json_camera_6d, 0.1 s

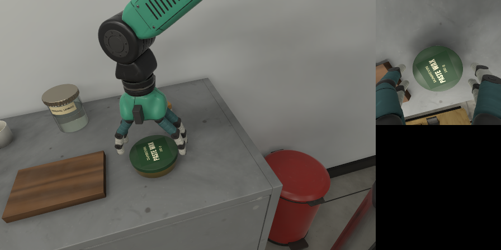R -81 44 568, 7 76 64, 100 -1 -10, 126, tips 19 -71 147, 18 71 147, -18 70 147, -18 -71 146. Camera 447, -7 -77 -64
{"arm": {"position": [-0.081, 0.044, 0.568], "rotation": [0.068, -0.645, 0.761, 0.995, -0.008, -0.096], "gripper": 0.126, "thumb": [0.019, -0.071, 0.147], "index": [0.018, 0.071, 0.147], "middle": [-0.018, 0.070, 0.147], "ring": [-0.018, -0.071, 0.146]}}

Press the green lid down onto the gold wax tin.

{"arm": {"position": [-0.082, 0.043, 0.567], "rotation": [0.068, -0.645, 0.761, 0.995, -0.009, -0.097], "gripper": 0.126, "thumb": [0.019, -0.072, 0.147], "index": [0.018, 0.071, 0.147], "middle": [-0.018, 0.070, 0.147], "ring": [-0.018, -0.071, 0.146]}}
